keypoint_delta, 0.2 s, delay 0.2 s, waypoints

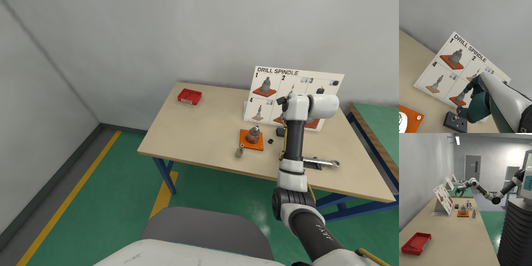R 392 446 491, 7 96 28, 26 -28 92, 21, tips 15 22 124, 15 72 125, 7 44 74, -10 40 66, -22 39 60. Base. Camera 628, 0 78 63, 100 0 0

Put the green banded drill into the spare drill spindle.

R525513500476501493480502501t500499500i500500500m500500500r500500500l500500500 B500500500
